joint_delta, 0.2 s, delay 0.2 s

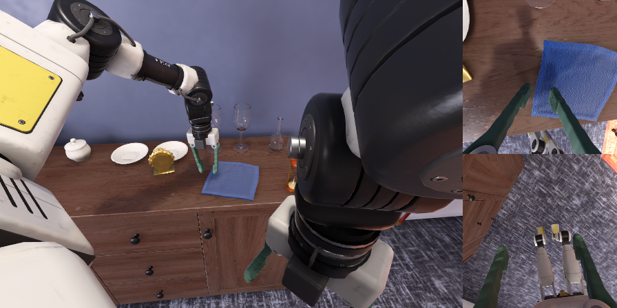R joints 153 -7 -89 112 -75 28 -147, 348 66 1058, 0 0 -100, 0 -100 0, 124. L joints -36 137 30 75 -45 28 153, 637 531 849, 4 -6 -100, 48 -87 7, 36. Torso joints 390. Camera 203 56 1394, 61 51 -60, 64 -77 0

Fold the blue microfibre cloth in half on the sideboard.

L488503502493507498501500
